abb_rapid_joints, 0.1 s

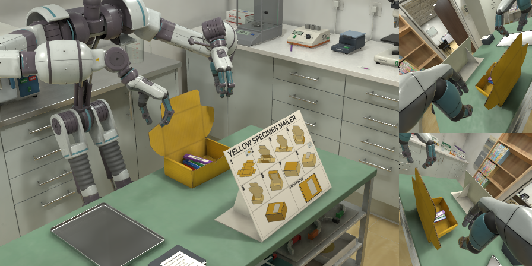R joints 117 63 -102 123 72 -53 36, 626 -173 1138, 2 2 -100, 85 53 3, 30, tips 22 33 153, 30 82 154, 6 83 154. L joints 58 52 -32 128 58 -83 27, 609 188 1137, 6 -3 -100, -89 45 -7, 35, tips 22 -31 153, 30 -85 154, 6 -88 154. Torso joints 530. Base. Camera 1962 -1329 1905, -63 65 -42, 72 69 -2
T_ROB_R: MoveAbsJ [116.9,62.5,-101.7,123.4,71.8,-52.9,36.5], vmax, fine, tool0;
T_ROB_R: g_MoveTo 29.7;
T_ROB_R: Set_thumb [21.7,32.6,152.8];
T_ROB_R: Set_index [29.8,82.2,154.2];
T_ROB_R: Set_middle [5.9,83.2,154.1];
T_ROB_L: MoveAbsJ [58.5,52.1,-31.8,127.9,57.6,-83.4,27.3], vmax, fine, tool0;
T_ROB_L: g_MoveTo 35.4;
T_ROB_L: Set_thumb [21.6,-30.5,152.5];
T_ROB_L: Set_index [30.1,-84.8,154.2];
T_ROB_L: Set_middle [5.7,-87.8,154.3];
Set_torso [529.9];
Set_base [0.0,0.0,0.0];

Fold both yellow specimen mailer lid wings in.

T_ROB_R: MoveAbsJ [116.8,63.0,-101.2,127.2,64.8,-57.7,49.1], vmax, fine, tool0;
T_ROB_R: g_MoveTo 31.9;
T_ROB_R: Set_thumb [20.9,31.8,153.3];
T_ROB_R: Set_index [29.7,84.4,155.0];
T_ROB_R: Set_middle [5.9,83.5,154.3];
T_ROB_L: MoveAbsJ [59.0,50.7,-32.8,130.2,53.1,-87.2,34.4], vmax, fine, tool0;
T_ROB_L: g_MoveTo 33.5;
T_ROB_L: Set_thumb [21.6,-31.5,152.5];
T_ROB_L: Set_index [30.1,-83.8,154.2];
T_ROB_L: Set_middle [5.8,-84.8,154.3];
Set_base [0.1,0.1,0.0];
